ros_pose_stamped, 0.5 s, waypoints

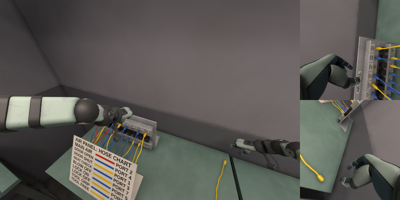R 513 -476 992, 12 -7 -99, 61 79 2, 16, tips 13 19 104, 12 60 105, 6 36 62, -8 34 55. L 498 179 1202, 35 32 -88, -77 63 -7, 17, tips 12 -19 105, 13 -60 105, 5 -36 62, -8 -34 55. Base. Camera 142 8 1592, 81 9 -58, 11 -99 0
right_pose: {position: {x: 0.5130, y: -0.4765, z: 0.9919}, orientation: {x: 0.323, y: 0.944, z: -0.012, w: 0.068}}
right_gripper: {position: 0.0165}
right_thumb: {thumb_x: 0.0125, thumb_y: 0.0192, thumb_z: 0.1042}
right_index: {index_x: 0.0122, index_y: 0.0603, index_z: 0.1055}
right_middle: {middle_x: 0.0055, middle_y: 0.0362, middle_z: 0.0624}
right_ring: {ring_x: -0.0082, ring_y: 0.0338, ring_z: 0.0550}
left_pose: {position: {x: 0.4975, y: 0.1787, z: 1.2017}, orientation: {x: -0.423, y: 0.872, z: 0.071, w: 0.235}}
left_gripper: {position: 0.0170}
left_thumb: {thumb_x: 0.0125, thumb_y: -0.0187, thumb_z: 0.1047}
left_index: {index_x: 0.0125, index_y: -0.0601, index_z: 0.1054}
left_middle: {middle_x: 0.0051, middle_y: -0.0364, middle_z: 0.0621}
left_ring: {ring_x: -0.0083, ring_y: -0.0337, ring_z: 0.0551}
base: {forward: 0.0000, left: 0.0000, turn_left: 0.000}

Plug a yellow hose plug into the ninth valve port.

right_pose: {position: {x: 0.5152, y: -0.4787, z: 0.8328}, orientation: {x: 0.316, y: 0.946, z: -0.012, w: 0.069}}
right_gripper: {position: 0.0166}
right_thumb: {thumb_x: 0.0124, thumb_y: 0.0187, thumb_z: 0.1042}
right_index: {index_x: 0.0121, index_y: 0.0599, index_z: 0.1054}
right_middle: {middle_x: 0.0055, middle_y: 0.0355, middle_z: 0.0618}
right_ring: {ring_x: -0.0082, ring_y: 0.0344, ring_z: 0.0543}
left_pose: {position: {x: 0.4974, y: 0.1784, z: 1.2018}, orientation: {x: -0.423, y: 0.872, z: 0.071, w: 0.235}}
left_gripper: {position: 0.0175}
left_thumb: {thumb_x: 0.0122, thumb_y: -0.0185, thumb_z: 0.1048}
left_middle: {middle_x: 0.0050, middle_y: -0.0362, middle_z: 0.0628}
left_ring: {ring_x: -0.0085, ring_y: -0.0338, ring_z: 0.0543}
base: {forward: 0.0001, left: 0.0000, turn_left: 0.000}
